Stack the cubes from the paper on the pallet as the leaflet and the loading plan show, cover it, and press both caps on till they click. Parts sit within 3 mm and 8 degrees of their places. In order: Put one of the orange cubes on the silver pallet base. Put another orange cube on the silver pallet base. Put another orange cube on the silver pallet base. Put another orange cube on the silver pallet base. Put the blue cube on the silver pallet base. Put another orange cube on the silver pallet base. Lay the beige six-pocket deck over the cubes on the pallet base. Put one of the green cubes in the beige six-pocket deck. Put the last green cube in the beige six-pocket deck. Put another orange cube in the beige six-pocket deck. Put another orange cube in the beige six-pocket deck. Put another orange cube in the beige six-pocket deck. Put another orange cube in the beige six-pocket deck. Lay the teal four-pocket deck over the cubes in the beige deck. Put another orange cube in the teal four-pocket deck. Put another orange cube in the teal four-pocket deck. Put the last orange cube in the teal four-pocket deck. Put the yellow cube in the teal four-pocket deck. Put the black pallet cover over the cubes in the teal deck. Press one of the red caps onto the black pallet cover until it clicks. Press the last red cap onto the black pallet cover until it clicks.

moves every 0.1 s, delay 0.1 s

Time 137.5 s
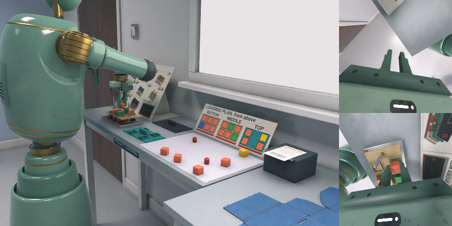C515 R442598644500600500582500557024e477544581 L393578708500600500473500404020e321519703

R500507500
R500506500
hold
hold
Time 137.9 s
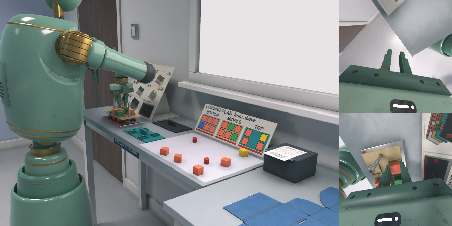C515 R442600644500600500582500557024e476545581 L393578708500600500473500404020e321519703

R499501500500500500514
R499501500500500500507
hold
hold
R500497499
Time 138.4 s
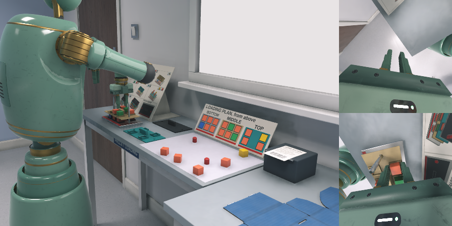C515 R442601644500600500582500557031e476545581 L393578708500600500473500404020e321519703

R501489499
R503481497
R510479490
R519483482500500500506
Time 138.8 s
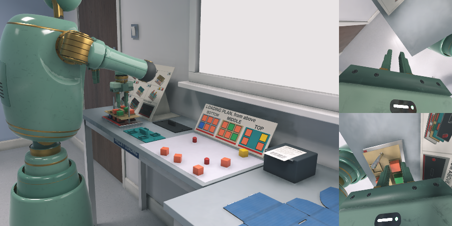C515 R442597644500600500582499557031e477543580 L393578708500600500473500404020e321519703

R530489472
R538493466500499500500e525498460
R541496462499498500500e524502455
R542498461499497500500
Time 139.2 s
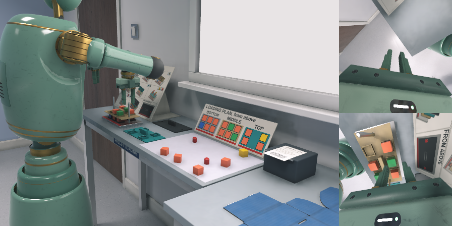C515 R456591631501600501581499558037e489540564 L393578708500600500473500404020e321519703

R542500461499497500500
R542500462500497500500
R541500461499497500500
R541500460499497500500
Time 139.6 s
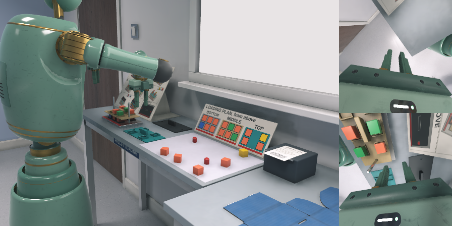C515 R474591615500600501579499561037e495539544 L393578708500600500473500404020e321519703

R539500459499497500500
R537500457500497500500e499501452
R535500456500497500500e496501452
R534500454500497500500
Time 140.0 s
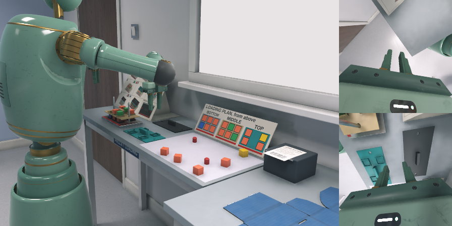C515 R490591598500600501576500565037e496539523 L393578708500600500473500404020e321519703

R532500454500497500500
R530500452499497500500
R529500451499497500500
R528500451500497500500
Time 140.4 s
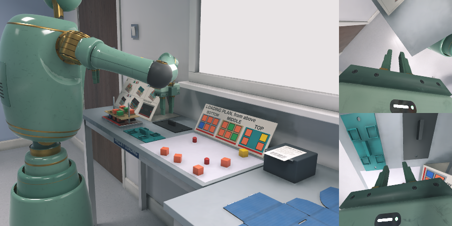C515 R502591581500600500573500568037e493537509 L393578708500600500473500404020e321519703

R528500451500497499500
R528500451500497499500
R528500451500497500500
R528500451500497500500
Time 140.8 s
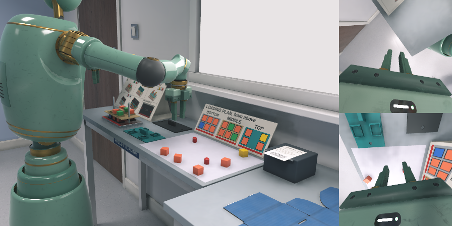C515 R516591557500600501570499572037e485532490 L393578708500600500473500404020e321519703

R528500451500497500500
R527499451500497500500
R527499450499497499500
R528500450499497499500
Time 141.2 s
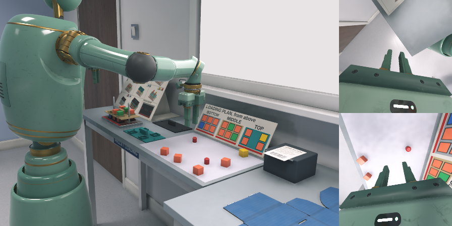C515 R527591537499600501566500575037e480528482 L393578708500600500473500404020e321519703

R528500451500497500500
R528500451500497500500
R528501451500498499500
R528504452500498499500
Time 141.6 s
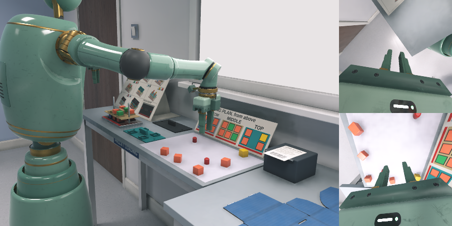C515 R539591516499600500563500578037e478526479 L393578708500600500473500404020e321519703

R526509456
R523515461
R516520473
R509521485
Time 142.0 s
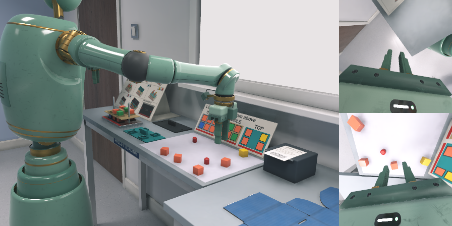C515 R548595499499600501562500579037e480528482 L393578708500600500473500404020e321519703

R504514494
hold
hold
hold
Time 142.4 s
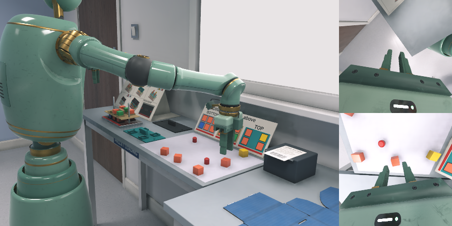C515 R551600495500600500562500579037e481531484 L393578708500600500473500404020e321519703

hold
R499509500
R499517500500501499500
R499520500
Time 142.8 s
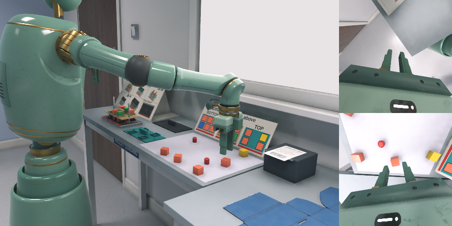C515 R551602495500600500562500579037e481532484 L393578708500600500473500404020e321519703

R499516500
R499513500
R500509500
R500505500
